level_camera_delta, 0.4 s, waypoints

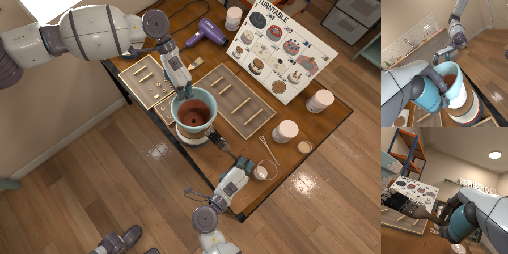R 175 807 143, 37 70 61, 64 -66 38, 14, tips 21 42 152, 33 76 153, 8 76 153. L -44 699 383, 8 99 -11, -61 14 78, 0, tips 21 -47 152, 33 -65 154, 9 -66 153. Base. Camera 1695, -1 94 34, 100 1 0

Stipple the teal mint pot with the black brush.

R502501498500500500486t503522493i499490497m500490496 L500500500500500500500t503477491i498510496m499511494 B500500500
